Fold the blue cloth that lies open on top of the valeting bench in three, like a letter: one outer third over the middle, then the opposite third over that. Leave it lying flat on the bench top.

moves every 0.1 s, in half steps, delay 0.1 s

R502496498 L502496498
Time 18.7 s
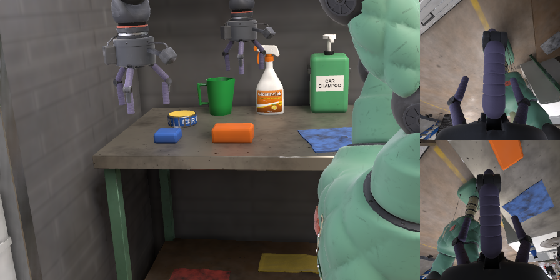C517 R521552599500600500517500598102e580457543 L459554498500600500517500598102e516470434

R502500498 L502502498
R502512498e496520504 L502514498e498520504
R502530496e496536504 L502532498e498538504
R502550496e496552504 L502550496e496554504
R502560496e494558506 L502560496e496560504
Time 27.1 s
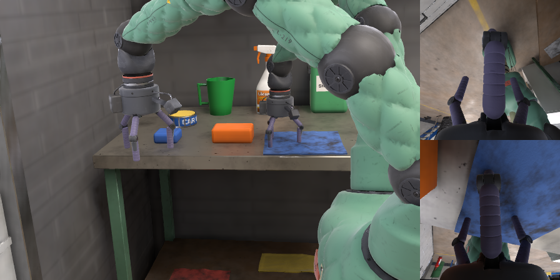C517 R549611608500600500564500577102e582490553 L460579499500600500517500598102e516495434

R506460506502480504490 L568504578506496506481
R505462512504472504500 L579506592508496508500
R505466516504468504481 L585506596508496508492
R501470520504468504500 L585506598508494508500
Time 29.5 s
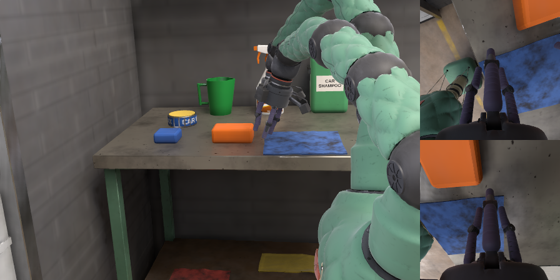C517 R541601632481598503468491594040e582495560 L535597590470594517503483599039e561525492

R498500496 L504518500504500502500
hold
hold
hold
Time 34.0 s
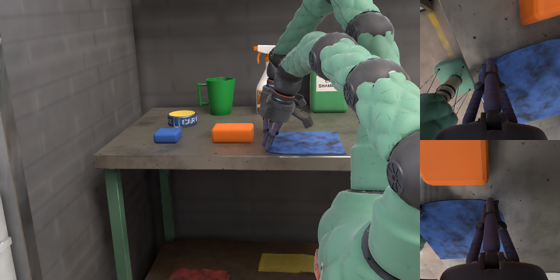C517 R542605630482598503464491593006e582495560 L537605592473595518498481598005e561531494

R547456490497500486500 L547456488507502484500
R555474491497500484500 L555472491505502484500
R557490491497500484500 L557488491505502484500
R555508491499500484500 L555506491505500482500
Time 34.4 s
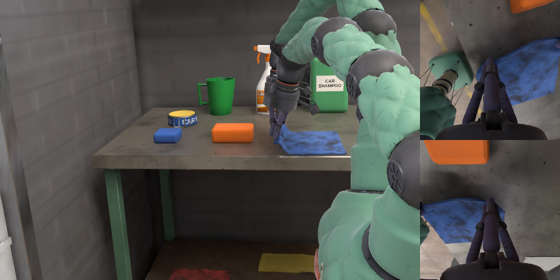C517 R549598628489599501463495593006e584492557 L544598590481596521496478597005e562523491

R549522490499502484500 L549522490505500482500
R539536490499500484500 L539534490507502482500
R526542493499500484510 L526542493507502484510
R516534495499500488509 L514534495505502488500
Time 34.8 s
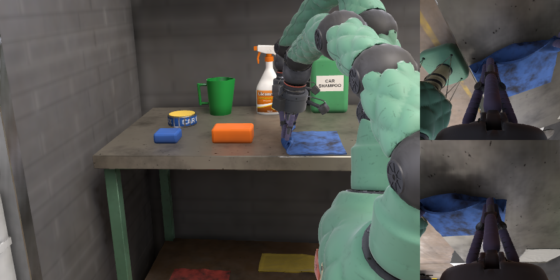C517 R557601627498600500463499593006e584492557 L552601589490597524495476597005e563521489

hold
R504504498500500498500
hold
hold
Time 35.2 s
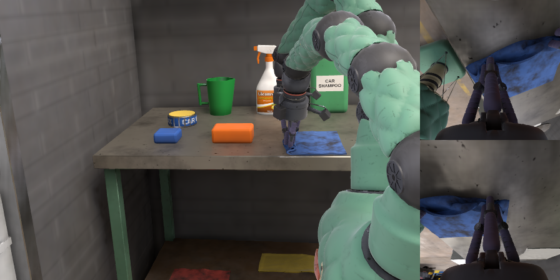C517 R558606627503600499463502593015e583494560 L553605589496597526494474596013e562521489

L502498496
hold
hold
hold
hold
L502498498
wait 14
R502496498500500500526 L502498496500500500525
R502496508 L501496486496500500500
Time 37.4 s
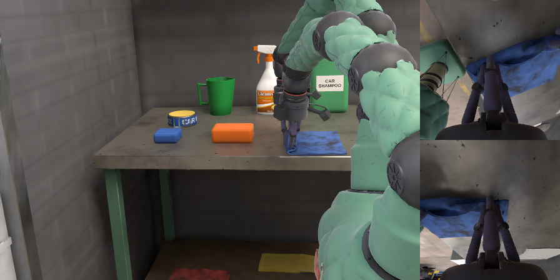C517 R559606627503600499463502593015e583494560 L554605589496597526494474596015e562521489

R503496518 L499494476492500500500
R505496526500500494500 L498494468488500495500
R509494528499500488500 L498494468487500489500
R513488519497500474500 L505488474487500477500
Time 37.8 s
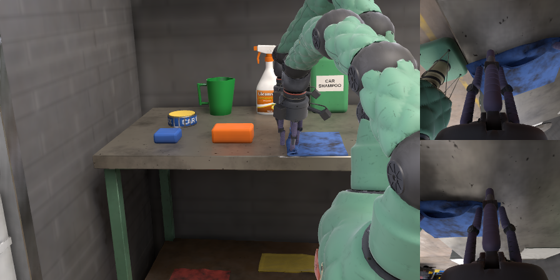C517 R559606630505600499463503593041e583496561 L553605586497598522494478597039e562520489

R520484507496500466500 L517482483488500465500
R530486496498500470500 L531480490490500461500
R541486490 L540480494492500466500
R549480486 L550478495495502478500
